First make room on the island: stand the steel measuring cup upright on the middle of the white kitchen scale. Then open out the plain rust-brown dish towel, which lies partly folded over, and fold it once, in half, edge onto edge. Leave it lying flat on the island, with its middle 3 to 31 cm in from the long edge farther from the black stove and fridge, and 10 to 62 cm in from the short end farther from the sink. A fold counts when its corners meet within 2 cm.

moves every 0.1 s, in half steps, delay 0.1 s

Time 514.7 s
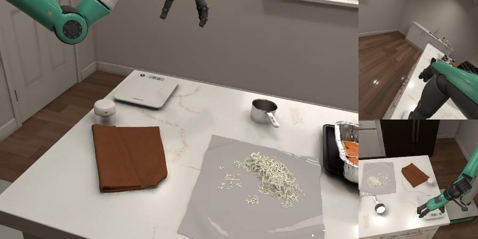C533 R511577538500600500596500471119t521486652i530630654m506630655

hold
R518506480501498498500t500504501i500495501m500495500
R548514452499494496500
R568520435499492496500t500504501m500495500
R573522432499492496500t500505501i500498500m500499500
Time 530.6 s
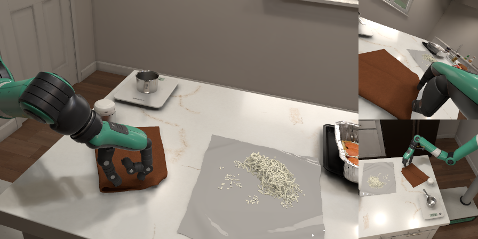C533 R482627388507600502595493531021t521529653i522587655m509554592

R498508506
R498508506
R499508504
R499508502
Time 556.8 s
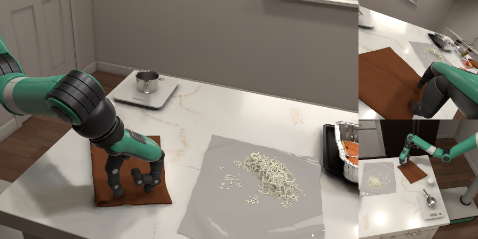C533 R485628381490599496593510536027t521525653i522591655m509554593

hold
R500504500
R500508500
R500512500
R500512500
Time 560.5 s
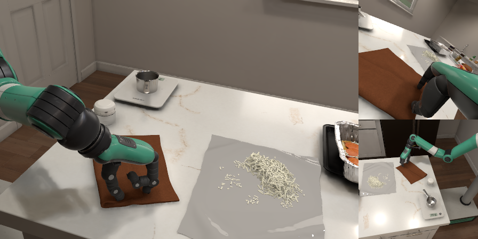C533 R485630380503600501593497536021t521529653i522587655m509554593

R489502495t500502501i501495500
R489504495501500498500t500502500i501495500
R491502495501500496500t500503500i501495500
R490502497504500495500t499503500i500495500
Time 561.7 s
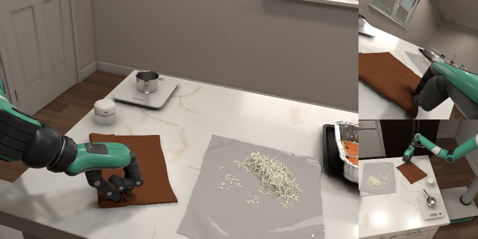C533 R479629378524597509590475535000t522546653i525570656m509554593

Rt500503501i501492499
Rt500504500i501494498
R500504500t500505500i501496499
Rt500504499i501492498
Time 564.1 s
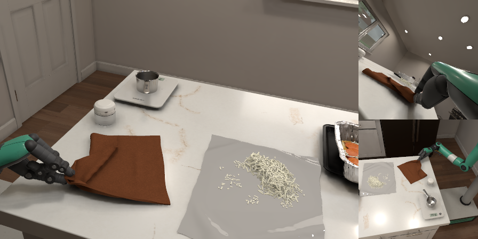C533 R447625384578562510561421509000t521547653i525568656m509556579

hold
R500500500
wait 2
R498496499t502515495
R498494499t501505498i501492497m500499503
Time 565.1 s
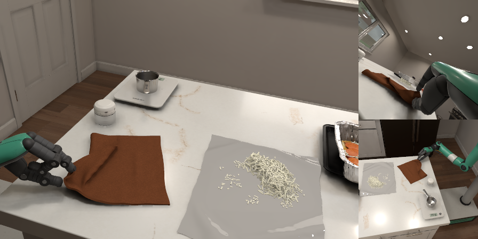C533 R444623384578562511561421509030t521523654i522592656m509555589

R476474497499500510500m500500503
R488468498498500520500t500499500m500500503
R504464501496500528500
R516462503494498534500
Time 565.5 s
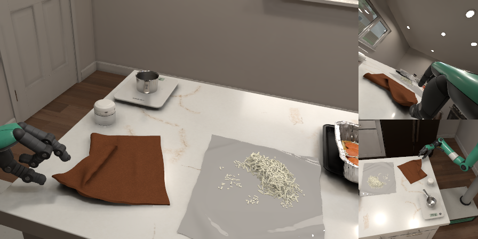C533 R441617384569572509571431510039t522517653i521598655m509555593

R521462506495498536500
R525468516495500536500
R531478536494500534500
R539488560495496532500
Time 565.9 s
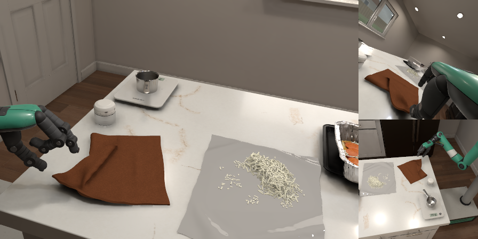C533 R446611388546588506588453513039t522517653i521598655m509555593

R543498580495494530500
R548506592496494528500
R548512598494494525500
R548512598494494525500
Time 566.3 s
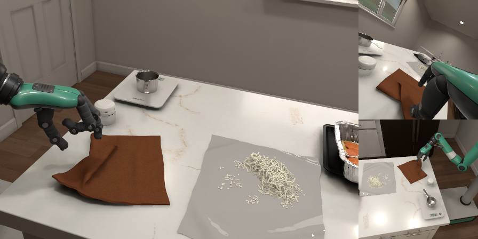C533 R455613407525597503595475518039t522517653i521598655m509555593

R548512598496494526500
R547514595497496524500
R539520580496496520500
R530530561497496516500
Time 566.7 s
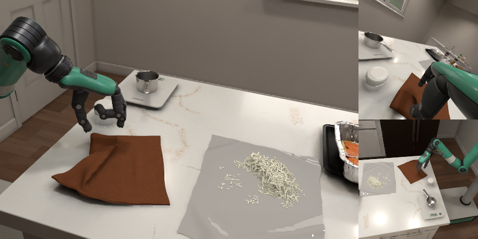C533 R464617427506600500598494521039t522517653i521598655m509555593

R517546534
R506554514501498502500
R499536502
R501512498501500498500
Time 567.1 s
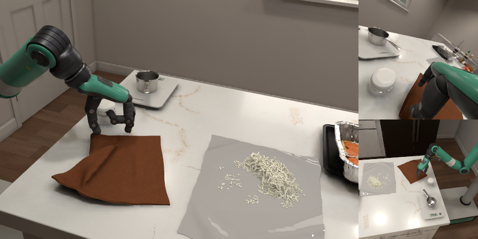C533 R466626431501600500597499523039t522517653i521598655m509555593

hold
R500500500
Rt500503500i500496500
R496508501500504500500t500505500i501494500
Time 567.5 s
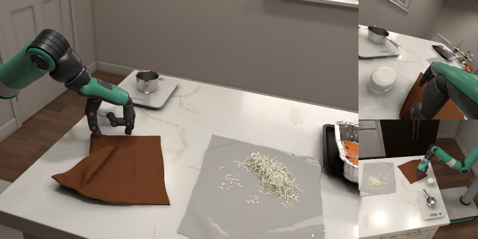C533 R466626431502600500597498522038t522518653i521597655m509555593

R494516500501506498500t500505500i501494500
R492518500501504498500t500504500i501494500
R492514500t500504500i501494500
R492508500t500504500i501494500
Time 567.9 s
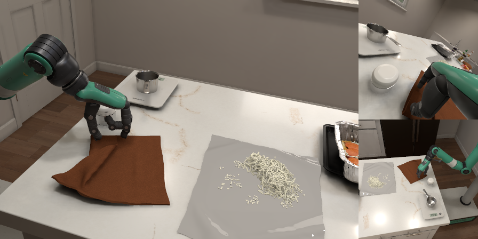C533 R464629431503600500598497520028t521524653i522589655m509555593

R490504499t500504500i500494500
R490504497t500504500i500494500
R490504497501502498500t500504500i500494500
R490502499t500503500i501494500
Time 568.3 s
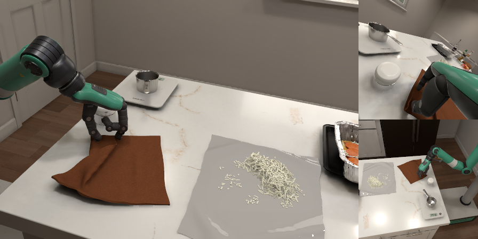C533 R463630431503600500598497519017t521530653i523582655m509555593

R490502499t500503500i501494500
R490504497501498496500t500503501i501494500
R489502497502498494500t500503501i501494500
R488502498502500492500t500503501i501494500
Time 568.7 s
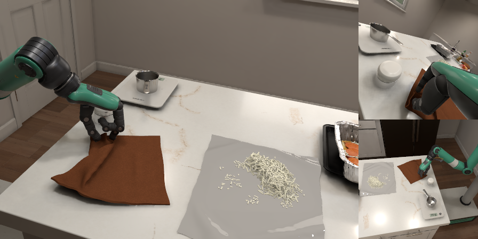C533 R460630430506600501598494519007t522537653i524574655m509555593

R488502498502500488500t500504500i501494500
R486502498503500484500t500504500i501494500
R486504498503500482500t500504500i501493499
R486502498504500480500t500503501i501493499
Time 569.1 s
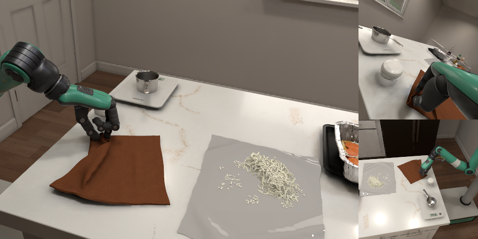C533 R458629430519598503596481519000t522544653i525568656m509555593

R487502496504500480500t500503500i501493498
R490504497t500505500i500498499
Rt500506499
Rt500506500
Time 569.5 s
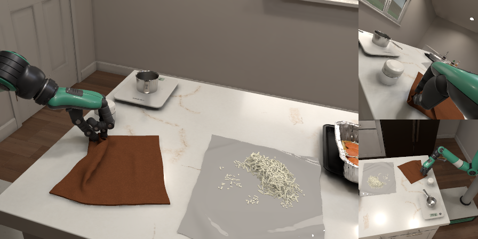C533 R457629430525597504595475519000t522546654i525570656m509555593

Rt500505498i501491497m500500499
Rt501510496i502484495m500499496
Rt501515495i503480494
Rm500500496
Rm500500496
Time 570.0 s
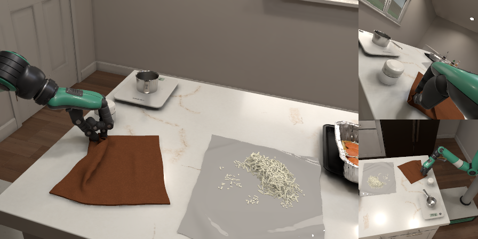C533 R457629430525597504595475519000t521546654i524568656m509554589

R498500499501502496500i503482494m500500496
R487474500503502484500m500500496
R477450501504504472500t501518494i503481493m500500496
R473448500505506464500t502518494m500500496
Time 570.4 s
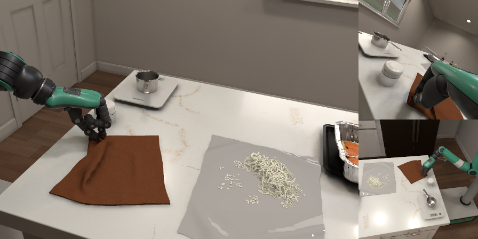C533 R455625430533594505593467517000t521545654i525567656m509554584

R470460502505506462500m500500496
R466472500505506464500m500501497
R464482502506506464500
R464494502507504462500m500501499
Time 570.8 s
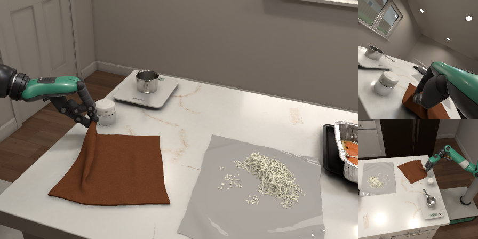C533 R449616430557582506581442512000t521546654i524568656m509555579

R462506501505504464500
R462520501503506470500
R462530501503504476500
R466540502502502486500
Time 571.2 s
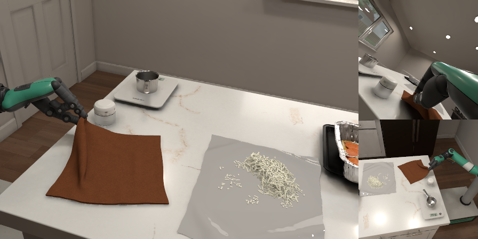C533 R442618430576565507564424507000t521547654i524568656m509556579

R470546502
R483532501
hold
hold
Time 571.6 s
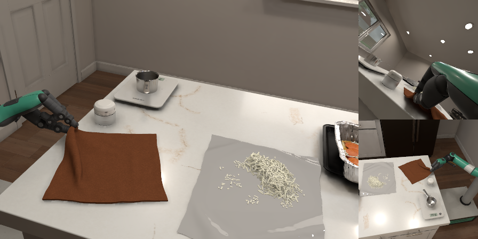C533 R437625431579561506561421506000t521547654i524568656m509556579

hold
R498498499i503481493
R498494501t502509497i502489496m500499503
R498494501t501495499i500505499m500500507
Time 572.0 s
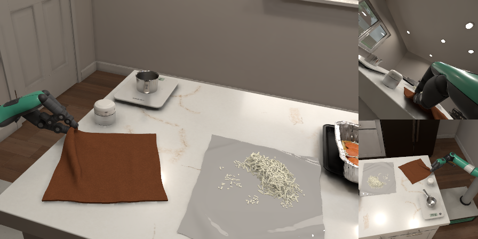C533 R437624431579562507561421506000t521547653i524568656m509556579

R494494498t500485500i498516500m500497510
R480488496t500484500i498518499m500499510
R468480497501500502500t500488500i498513499m500500503
R475474499500500513500t500496500i499504499m500501503
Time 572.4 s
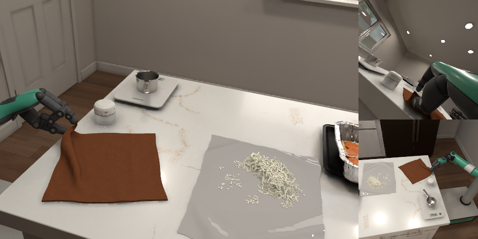C533 R432622430578562507562422506018t521531653i523585655m509554591

R490468499498500522500
R506462500497500530500i500499500
R518462501497500537500
R526464504497500537500
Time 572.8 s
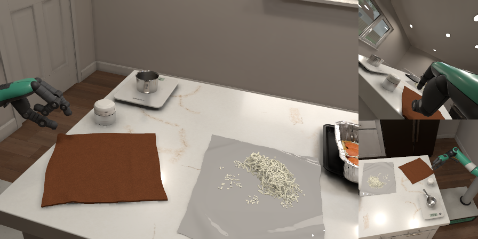C533 R432616430565575506575434507019t521530653i522586655m509554592

R536468505495500536500
R561480506496500534500
R583492508497498530500
R601502511498498529500
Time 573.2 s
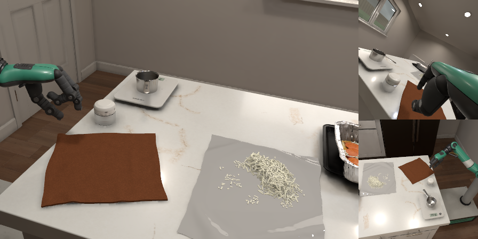C533 R442611431542591503590458508019t521530653i522585655m509554592

R609508514498498527500
R612512515497498524500
R612512515497498524500
R614512515497500524500
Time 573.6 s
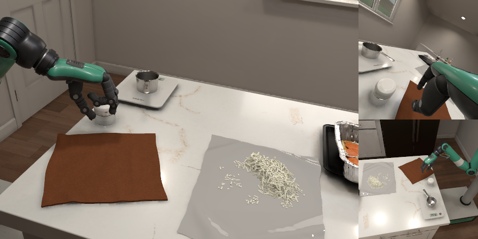C533 R464614434522598502597478510019t521530653i522585655m509554592

R611514514498500522500
R595522512498498520500
R577534508499498516500
R544548505500498508500
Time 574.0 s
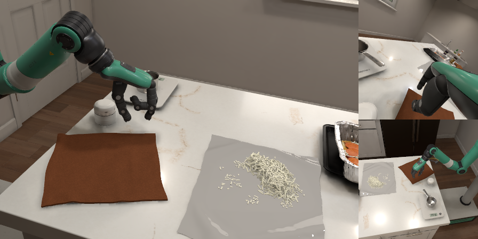C533 R486618436504600500599496510019t521531653i522585655m509554592

R514558502
R500540500
R498516499
hold
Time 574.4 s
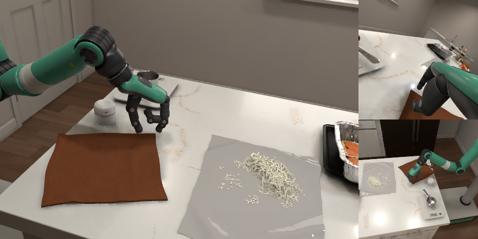C533 R490626437501600500599499511019t521531653i522585655m509554592

R500502500
hold
hold
R499502502
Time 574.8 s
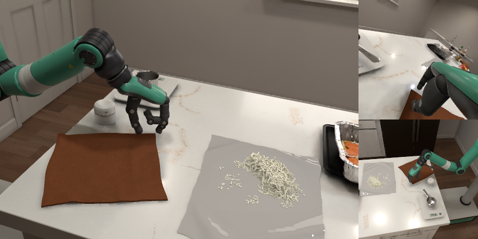C533 R490627437502600500599498511019t521531653i522585655m509554592

R499504504
R498506506500498500500
R498508506
R499510504500498500500
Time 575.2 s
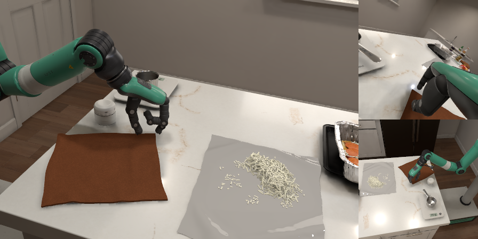C533 R489628438502600500599498512019t521531653i522585655m509554592

R499510502
R500510500
R500510500
R500510500
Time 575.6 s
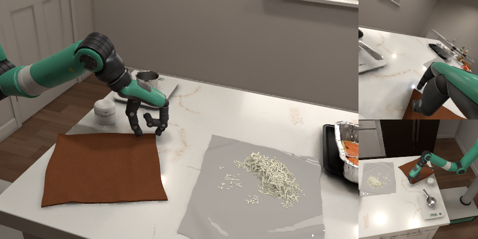C533 R489630438502600500599498512019t521531653i522585655m509554592

R499510502
R500500500
hold
hold
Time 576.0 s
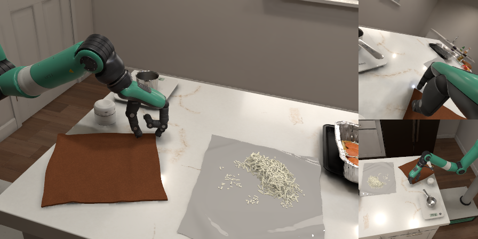C533 R489630438502600500599498512019t521531653i522585655m509554592

hold
Rt501500500
hold
Rt501502500i500499500
R496500501t500505500i500496500
R494500500
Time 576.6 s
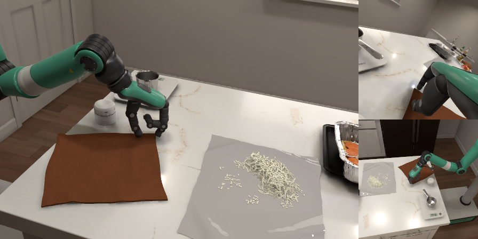C533 R489630438502600500599498512014t521534653i523583655m509554592

R494500500t500504500i500496500
R494502498t500504500i500496500
R494502498i500496500
R494502498t500503500i500496500
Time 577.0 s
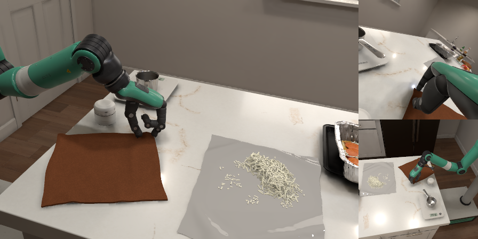C533 R488630438502600500599498512008t521538653i523579655m509554592

R494504500t500503500i500496500
R494504500t500503500i501495500
R494504498t500503500i500495500
R494504498t500503500i500495500
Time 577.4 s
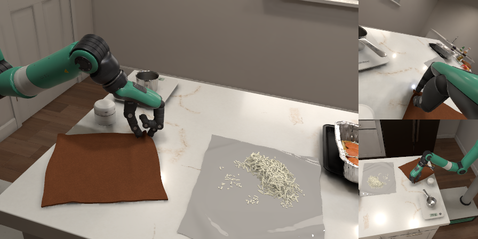C533 R486631438502600500599498512001t521543653i524574655m509554592

R492502500i501495500
R492504500t500502501i501495500
R496504499t500502501i501495500
Rt500503501i500494500
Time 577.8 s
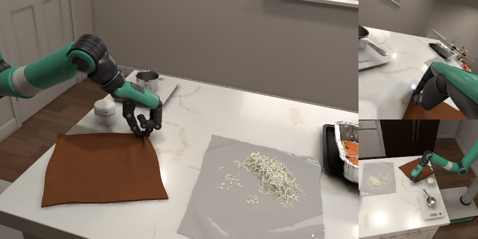C533 R485630438502600500599498512000t521546653i525570656m509554592

Rt500505500i501493499
Rt500506500i500497499
Rt500505498i501493498
Rt501512497i502486496m500500498
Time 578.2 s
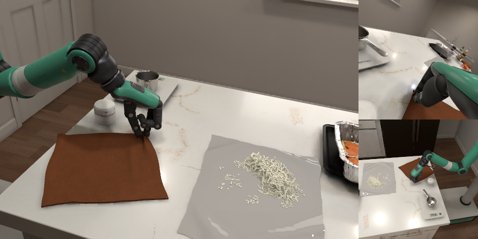C533 R485630438502600500599498512000t521546654i524568656m509554592

Rt501517495i503481494m500499496
Rt502520494i504480493
Rm500500496
R511494499501500498500m500500496
R527478502501500496500m500500496
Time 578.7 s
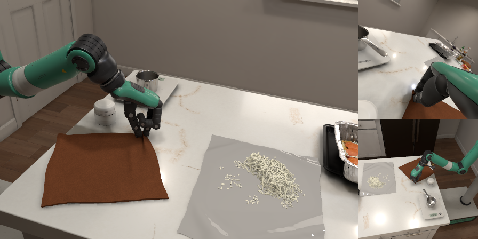C533 R485630438502600500599498512000t523547655i527568656m509554587

R544468501502504488500m500500496
R550466500504506480500m500500496
R537476501503504482500m500500496
Rm500501497
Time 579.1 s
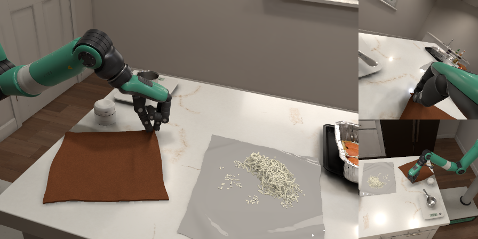C533 R495624438511599502599488509000t523547655i528568656m509554582

hold
Rm500502499
hold
Rm500501499
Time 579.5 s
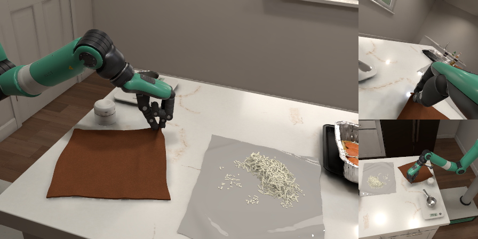C533 R496623438514599502599486509000t523547655i528568656m509556579

hold
hold
hold
hold
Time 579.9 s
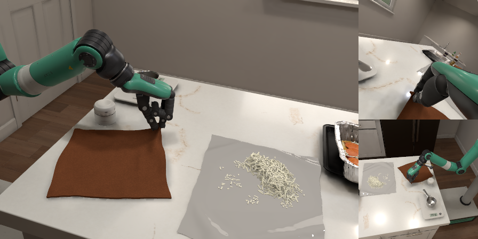C533 R496623438514599502599486509000t522547655i528567656m509556579

hold
hold
hold
hold
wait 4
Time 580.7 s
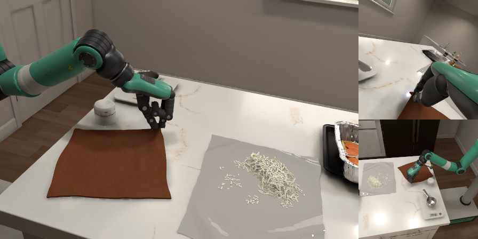C533 R496623438514599502599486509000t522547655i528567656m509556579

hold
hold
hold
hold
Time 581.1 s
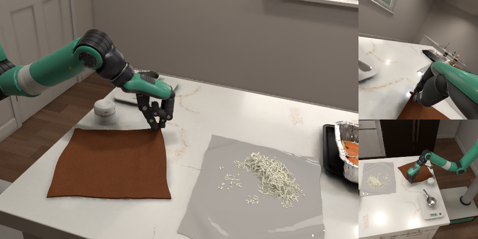C533 R496623438514599502599486509000t522547655i528567656m509556579

hold
hold
hold
hold
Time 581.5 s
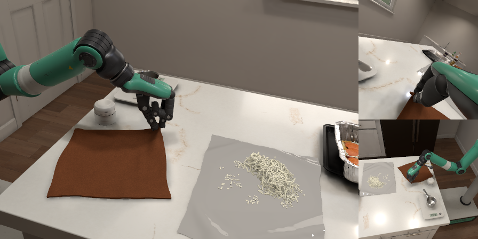C533 R496623438514599502599486509000t521547654i528567656m509556579

hold
hold
hold
hold
